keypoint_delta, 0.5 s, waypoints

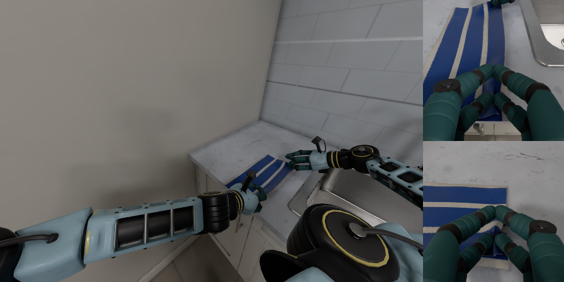R 342 404 465, -58 54 61, 72 1 69, 0, tips 19 -3 132, 19 8 133, -19 9 133, -19 -7 133. L 147 401 296, 65 51 56, 65 0 -76, 0, tips 19 4 132, 19 -6 134, -19 -8 133, -19 7 133. Camera 453, 0 55 84, 100 0 0

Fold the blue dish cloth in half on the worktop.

R494478507496499496503499503t500510495i500483493m500482492r500518492 L494481505501498501501498501t500488494i500519491m500517492r500483492
